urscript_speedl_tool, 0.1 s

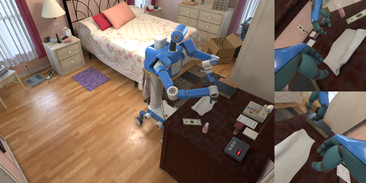R 662 1168 1193, 0 100 0, 74 0 67, 34, tips 15 22 124, 21 72 125, 4 71 125. L 686 1158 1398, 0 100 0, -45 0 89, 32, tips 15 -23 124, 21 -70 125, 4 -70 125. Base. Camera 2121, -1 66 76, 100 2 0

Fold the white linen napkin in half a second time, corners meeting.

speedl(in_tool([0.002, 0.002, 0.012, 0.00, 0.00, 0.00]), a=5) # right
rq_move(136) # right
set_thumb([0.000, -0.060, 0.000]) # right
set_index([0.000, 0.060, 0.000]) # right
set_middle([0.000, 0.060, 0.000]) # right
speedl(in_tool([0.021, -0.005, 0.012, 0.00, 0.00, 0.31]), a=5) # left
rq_move(145) # left
set_thumb([0.000, 0.066, 0.000]) # left
set_index([0.000, -0.065, 0.000]) # left
set_middle([0.000, -0.065, 0.000]) # left
set_base([0.000, 0.000, 0.00])
